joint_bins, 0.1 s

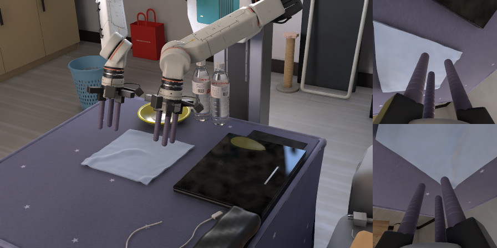R joints 104 6 53 57 90 67 -154, 813 -38 749, 30 -2 -95, -3 100 -3, 40. L joints 102 25 59 67 -61 -67 2, 812 173 749, 30 -3 -95, 80 56 23, 40. Torso joints 581. Camera 1870 901 1460, -76 -46 -46, -51 86 -4

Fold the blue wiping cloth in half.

129 130 129 132 131 136 127 88 129 130 128 131 136 119 120 88 128
